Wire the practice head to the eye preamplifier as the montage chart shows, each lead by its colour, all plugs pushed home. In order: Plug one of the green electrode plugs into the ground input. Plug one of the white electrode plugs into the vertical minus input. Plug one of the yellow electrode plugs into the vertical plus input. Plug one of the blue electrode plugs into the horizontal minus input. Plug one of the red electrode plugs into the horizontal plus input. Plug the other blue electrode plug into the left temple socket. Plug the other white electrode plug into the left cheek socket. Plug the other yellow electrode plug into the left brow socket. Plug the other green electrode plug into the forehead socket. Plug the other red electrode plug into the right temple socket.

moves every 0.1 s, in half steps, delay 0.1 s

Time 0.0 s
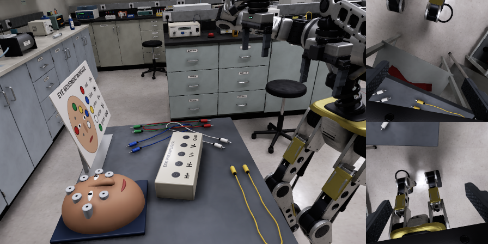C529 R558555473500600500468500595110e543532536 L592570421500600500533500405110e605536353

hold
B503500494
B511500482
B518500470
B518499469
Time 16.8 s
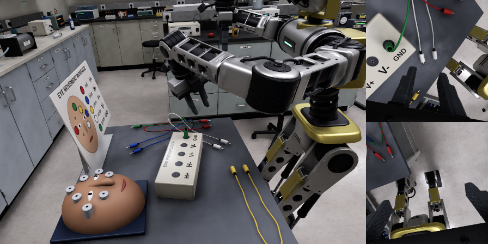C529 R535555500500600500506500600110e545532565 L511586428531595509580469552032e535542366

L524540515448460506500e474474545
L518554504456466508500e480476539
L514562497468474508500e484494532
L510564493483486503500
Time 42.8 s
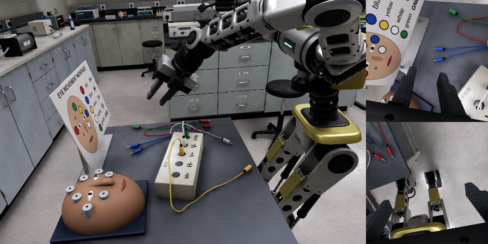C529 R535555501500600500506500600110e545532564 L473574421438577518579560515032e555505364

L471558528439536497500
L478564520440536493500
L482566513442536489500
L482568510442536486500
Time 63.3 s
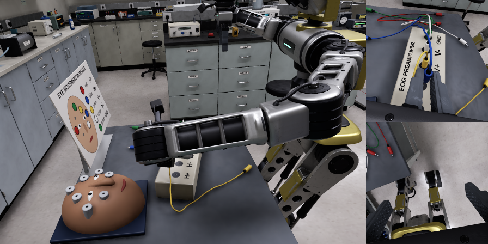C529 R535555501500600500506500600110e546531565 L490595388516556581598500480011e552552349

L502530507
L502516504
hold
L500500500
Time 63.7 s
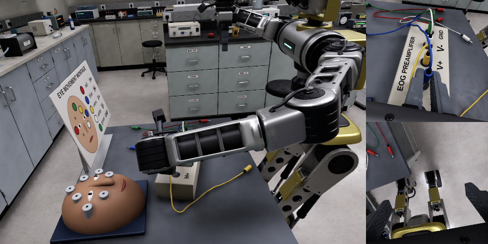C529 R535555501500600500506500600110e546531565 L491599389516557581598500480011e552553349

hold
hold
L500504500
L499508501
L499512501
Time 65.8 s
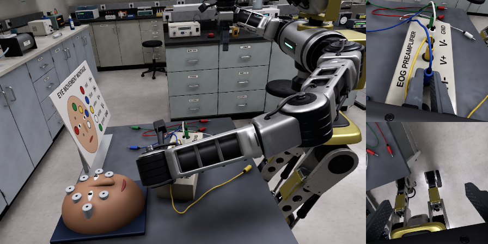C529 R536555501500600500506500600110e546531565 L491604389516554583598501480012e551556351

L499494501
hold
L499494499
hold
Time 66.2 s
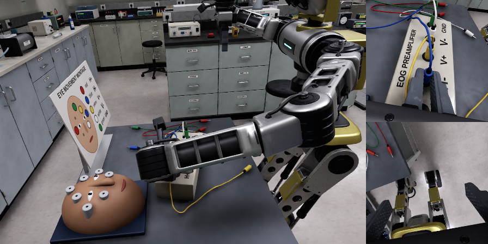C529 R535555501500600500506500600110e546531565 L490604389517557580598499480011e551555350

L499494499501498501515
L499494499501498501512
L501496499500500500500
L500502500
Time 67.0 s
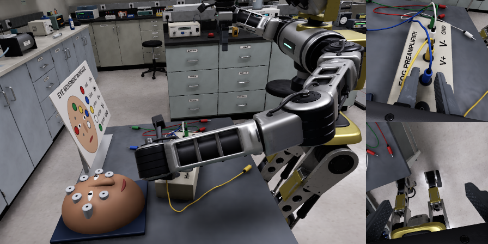C529 R535555501500600500506500600110e546531565 L490600387516557581598500481023e551554350

L495442459498498496500
L495428465491492483500
Re500502500 L495420482484484468509e488456510
L503434523476474455500e499454501
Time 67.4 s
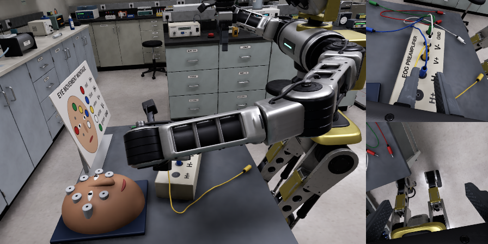C529 R535555500500600500506500600110e546531565 L489588380517559579599491485023e550550351

L512456563470468447500e508460497
L516474584469464446500e504468498
L515484589466462446500e495468509
L516490587465460447500
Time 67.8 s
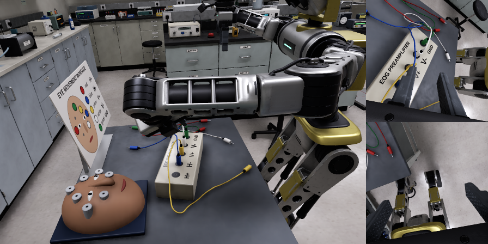C529 R535555501500600500506500600110e546531565 L491578396524569568585451519032e550540352

L518494589465458450500
L519498590463456451500
L518502591462456453500
L515506592462454456500
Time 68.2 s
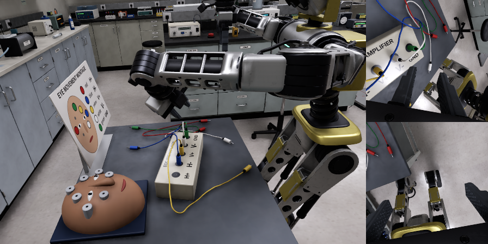C529 R535555500500600500506500600110e546531565 L495578413530576558556437553032e547535355

L515514592459452459500e466464550
L516522587459452461500e463462559
L515532583458452463500e464470565
L515546575457450464500e462484566
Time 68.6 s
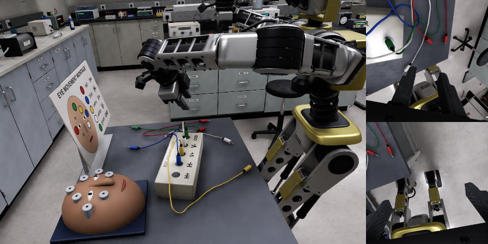C529 R535555501500600500506500600110e546531565 L499583434537582544508450586032e537527370

L516560567455450469500e462494569
L516570559455450471500e465498572
L514574552455450474500e468510569
L512572536461456480500e473524552
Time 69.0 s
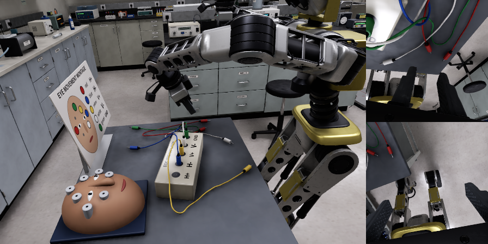C529 R535555501500600500506500600110e546531565 L502597447542586530466484593032e530527385

L512566522470466485500
L512552514483480492500
L510540510e493520507
L506522503e496516499
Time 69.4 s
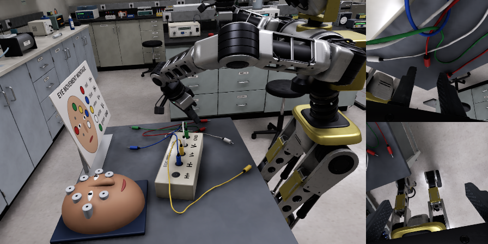C529 R535555501500600500506500600110e546531565 L505609451544587524451500587032e526532390

Le498510496
hold
hold
Re500492503 L510516507e494498506
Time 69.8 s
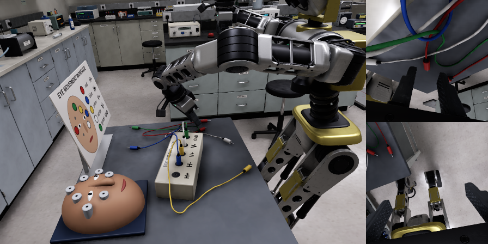C529 R535555501500600500506500600110e546531565 L505610451543587524451500587032e526533390

L520532514500502500500
L523538514
L517532511
L512524508
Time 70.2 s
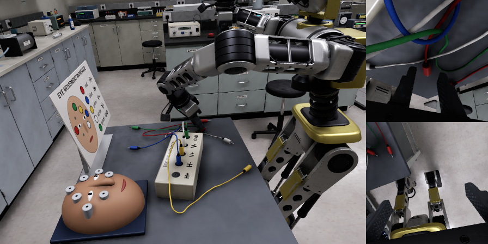C529 R535555501500600500506500600110e546530565 L509617454544587524452500588032e525535391

L509518505
L509516503
L507512501
hold
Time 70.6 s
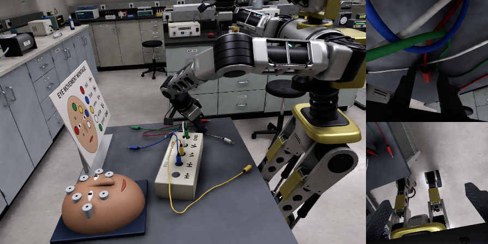C529 R535555501500600500506500600110e546530565 L511620455544587524452500588033e525536392

L503504500
L501504501500500500468
hold
hold
hold
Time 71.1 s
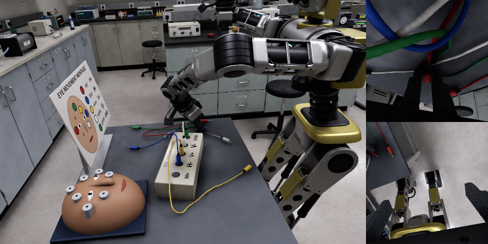C529 R535555500500600500506500600110e546530565 L511620455544587524452500588011e525536392

hold
hold
L501490499
L503474500
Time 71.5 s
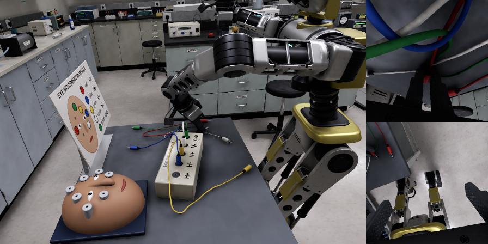C529 R535555501500600500506500600110e546530565 L511620455544587524452500588011e525536392

L500452503
L499442501
L500460500
hold
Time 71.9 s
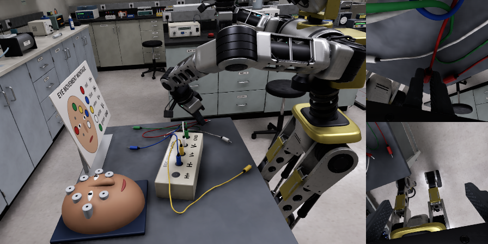C529 R535555501500600500506500600110e546530565 L511610455543587524452500588011e526530390

hold
hold
L499480499503502500500
L496460499506506503500
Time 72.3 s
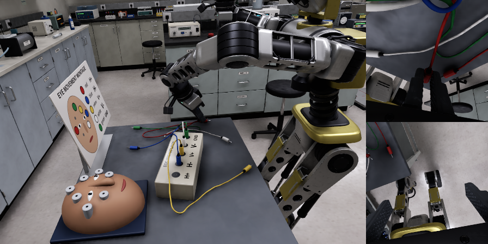C529 R535555501500600500506500600110e546530565 L511609455544587524452500588011e526530390

L489442495516516509500
L484434488529528516500
L468426473540538522500
L455424457545542526500
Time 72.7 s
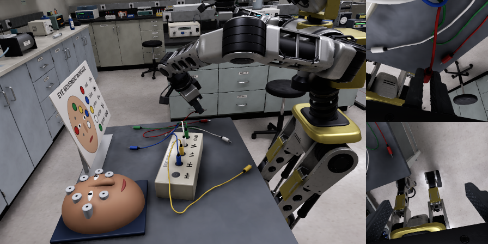C529 R535555501500600500506500600110e546530565 L509598454541586530463486592011e529527384

L445430445545544531500
L443442435543544536500
L447456422543544538500
L454468412542542540500e528526447
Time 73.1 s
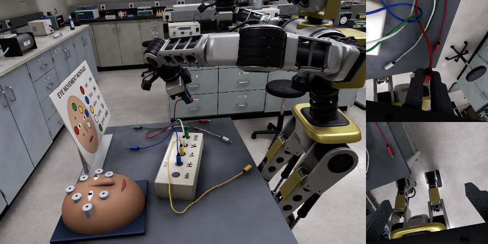C529 R535555501500600500506500600110e546530565 L496582440533582547506448585011e536531368

L459480403539540543500e533524448
L465488400539540546500e531530452
L469494396537540549500e534534455
L474502393534538551500e531534461
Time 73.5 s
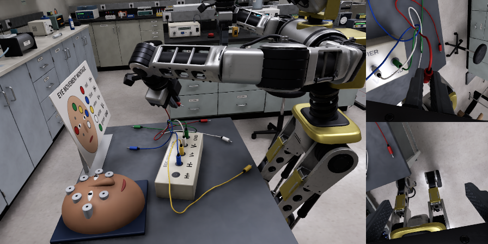C529 R535555501500600500506500600110e546530565 L488578419524574563547435559011e543537358

L477504393534536554500e527530468
L480504393533534556500
L490506394530532556500
L503512395527532559500
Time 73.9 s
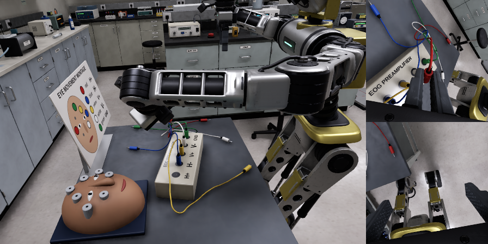C529 R535555501500600500506500600110e546530565 L483578396513564575583451527011e549544352

L519522402527530562500
L529534417524526559500
L526550450518518548500
L514562483511514535500
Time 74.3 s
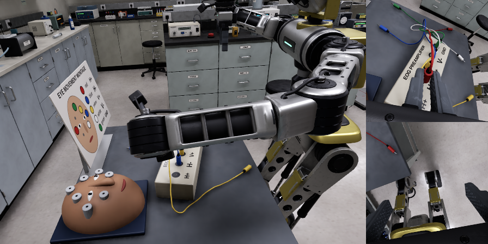C529 R535555500500600500506500600110e546530565 L487584376504553585599488503011e556551347

L504560504506508520500
L500550511
L500536511
L500526508
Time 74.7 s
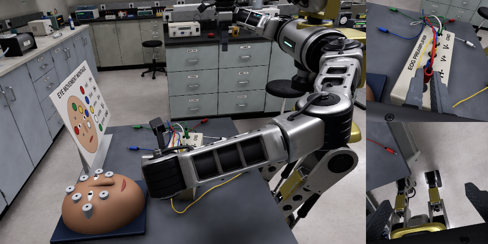C529 R535555501500600500506500600110e546530565 L488596377502550587600500498011e556555347

L502514504
L501506501
hold
hold
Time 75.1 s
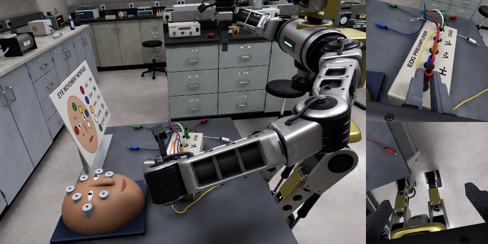C529 R535555501500600500506500600110e546530565 L489599377501550587600500498011e556556347

L500504500
L499510499
L499514499
L500514500
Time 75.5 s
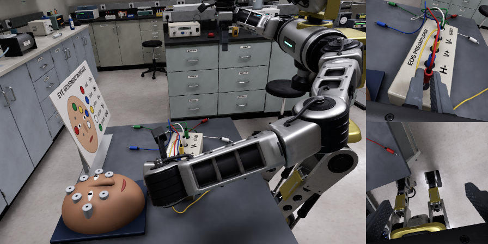C529 R535555501500600500506500600110e546530565 L489601377502550587600500498011e556557347

L500514500
L500512500
hold
L500506500
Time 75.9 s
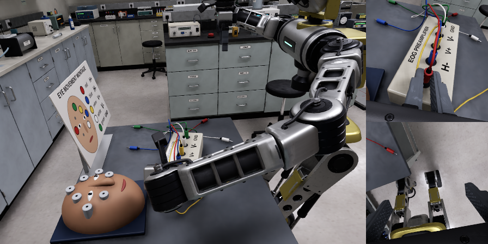C529 R535555501500600500506500600110e546530565 L489602377501549587600500498011e555558348

hold
hold
L500516500
L499530499
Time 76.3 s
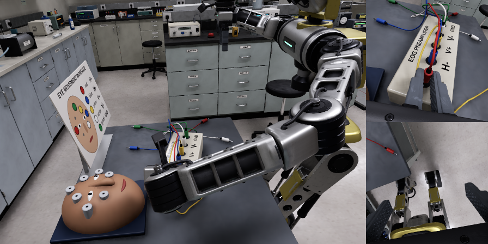C529 R535555501500600500506500600110e546530565 L489603377501549587600500498011e555558348

L499538499
L500542500
hold
L500536497
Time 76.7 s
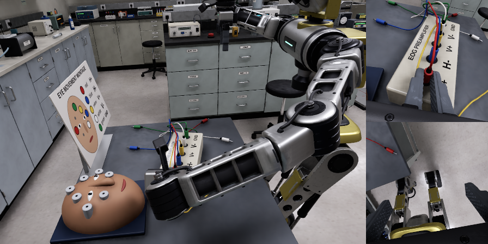C529 R536555501500600500506500600110e546530565 L489605378501547588600502498012e554560349

hold
hold
hold
L500516497e506488494
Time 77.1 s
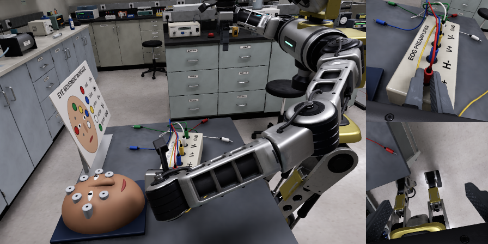C529 R536555501500600500506500600110e546530566 L489605378501546589600502498011e554560349

L500498497
L500494497
hold
hold
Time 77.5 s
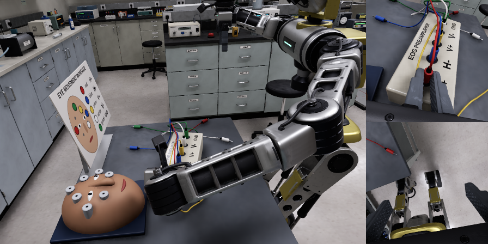C529 R535555501500600500506500600110e546530566 L489605378502550587600500498011e555558348

L500494497500500500514
L501494496500500500512
hold
hold
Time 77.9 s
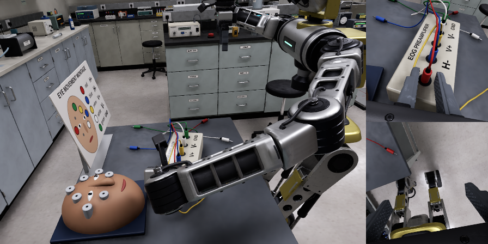C529 R535555500500600500506500600110e546530565 L489604377502550587600500498023e555557348

L498494496
L498480484
L499466472
L500454462
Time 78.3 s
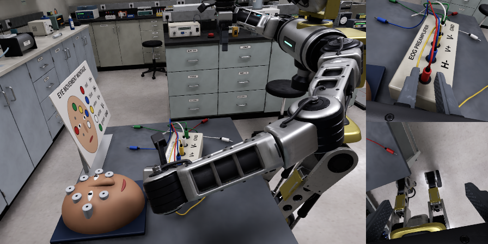C529 R535555501500600500506500600110e546530565 L488600374502550587600500498023e554556348

L497440459496502507500
L492424462488506522500
L484420491480512536509
L473432538473516549500
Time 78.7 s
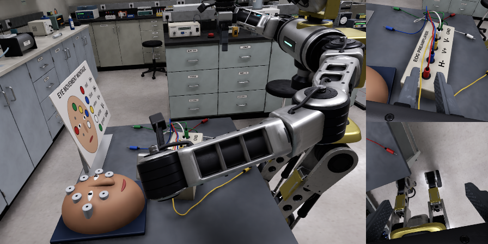C529 R535555500500600500506500600110e546530565 L487585367498557582599514493033e556550346

L462454575466522553500
L457472592463524553500
L455484597463526551500e487480507
L456490596462530546500e479476516
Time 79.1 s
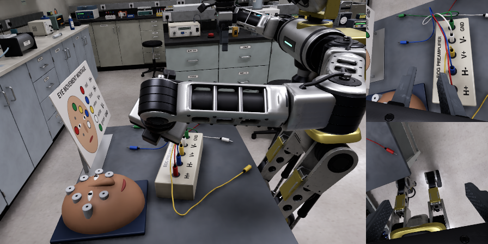C529 R535555501500600500506500600110e546530565 L479578383486572568586543472032e559546345

L457496595459532544500
L456502596457532542500
L457514595456534538500
L457524592454536537500
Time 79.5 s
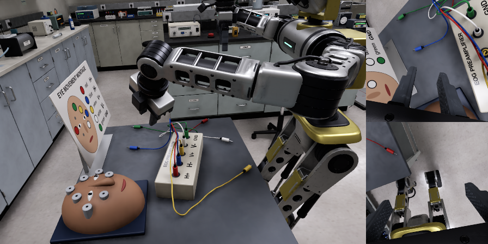C529 R535555500500600500506500600110e546530565 L469578406474585545555552434032e548540352

L460540586453536532500
L465560577451536528500
L471576566450536524500
L475586553451536520500
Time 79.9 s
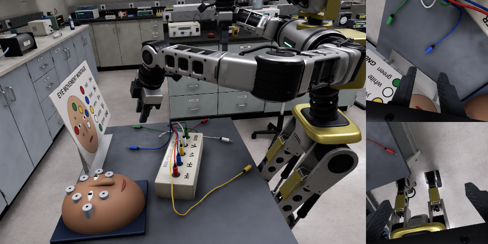C529 R535555501500600500506500600110e546530565 L461590423464591521523531408032e536539366

L477582536455534515500e462510558
L482570519462528511500e472510547
L486556509472520509500e481510534
L492546503482512505500e488512524
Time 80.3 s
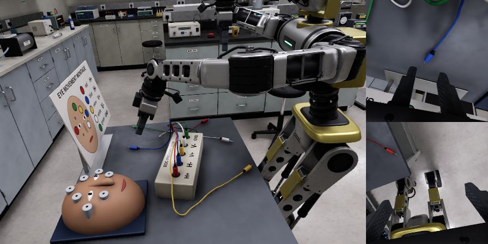C529 R535555501500600500506500600110e546530566 L457605429458591504501504400032e530542376

L494528500490506502500
hold
L500502500
hold
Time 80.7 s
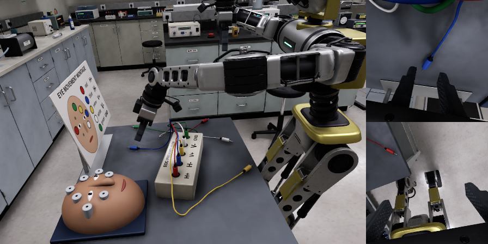C529 R535555501500600500506500600110e546530565 L456609429458591501498500400032e529543378

hold
L490516502500494500500
L482534502500490500500
L482540502500492500500
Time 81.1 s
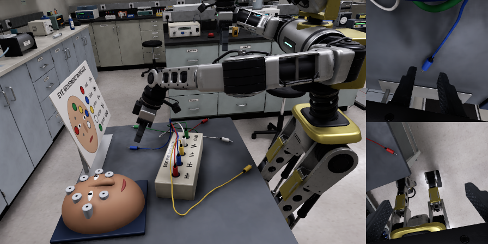C529 R535555501500600500506500600110e546530565 L454613429458591499502500400032e527545381

L484534499501494501500
L487528499501496501500
L492522500500498500500
L494516500
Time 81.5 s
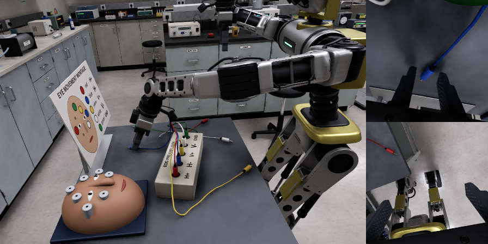C529 R535555500500600500506500600110e546530565 L451619429458591498505500400032e526549384

L496512499
hold
L500502500
L500500500500500500468
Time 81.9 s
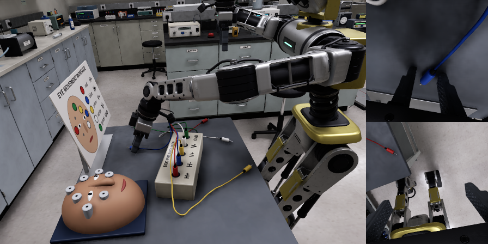C529 R535555501500600500506500600110e546530565 L451620429458591498505500400032e526550385

hold
hold
hold
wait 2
L501482501504496501500
